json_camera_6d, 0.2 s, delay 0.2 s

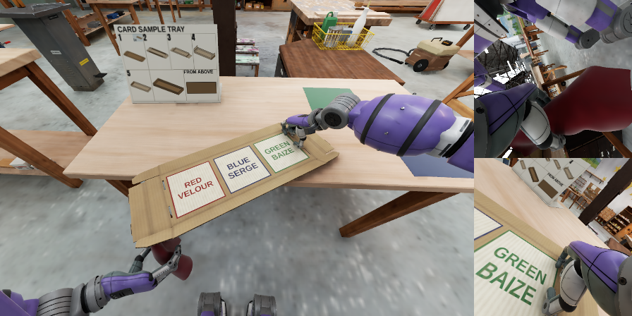R 203 -67 606, 0 62 79, -42 -71 56, 27, tips 16 18 106, 17 76 107, 6 44 73, -10 41 65. L -206 258 455, 32 -49 81, -94 -27 21, 56, tips 15 -14 124, 21 -86 125, 4 -84 125, -12 -90 122. Base. Camera 1273, 0 -62 -78
{"right": {"position": [0.203, -0.067, 0.606], "rotation": [-0.906, 0.331, -0.264, -0.423, -0.714, 0.558], "gripper": 0.027, "thumb": [0.016, 0.018, 0.106], "index": [0.017, 0.076, 0.107], "middle": [0.006, 0.044, 0.073], "ring": [-0.010, 0.041, 0.065]}, "left": {"position": [-0.206, 0.258, 0.455], "rotation": [-0.111, 0.829, 0.548, -0.941, -0.265, 0.211], "gripper": 0.056, "thumb": [0.015, -0.014, 0.124], "index": [0.021, -0.086, 0.125], "middle": [0.004, -0.084, 0.125], "ring": [-0.012, -0.090, 0.122]}, "base": [0.000, 0.000, 0.000]}

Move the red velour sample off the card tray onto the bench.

{"right": {"position": [0.203, -0.065, 0.608], "rotation": [-0.906, 0.330, -0.264, -0.423, -0.712, 0.561], "gripper": 0.028, "thumb": [0.016, 0.018, 0.107], "index": [0.016, 0.077, 0.108], "middle": [0.006, 0.044, 0.074], "ring": [-0.010, 0.041, 0.065]}, "left": {"position": [-0.206, 0.258, 0.455], "rotation": [-0.111, 0.830, 0.547, -0.941, -0.265, 0.211], "gripper": 0.044, "thumb": [0.015, -0.018, 0.124], "index": [0.021, -0.077, 0.125], "middle": [0.004, -0.076, 0.125], "ring": [-0.013, -0.083, 0.122]}, "base": [0.000, 0.000, 0.000]}
